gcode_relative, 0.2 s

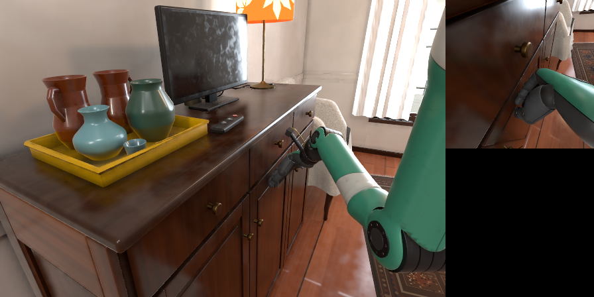R 458 -383 826, 53 34 -77, 22 -94 -26, 8, tips 21 43 153, 29 71 154, 6 73 154. Camera 179 407 1312, 49 -78 -39, -86 -51 -4

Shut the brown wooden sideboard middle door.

G91 G1 X-26.3 Y1.1 Z1.1 A0.0 B0.0 C0.0 S22.9
M100 (thumb) -0.1 -8.7 -0.1
M100 (index) 0.3 10.9 0.5
M100 (middle) -0.5 9.3 -0.1
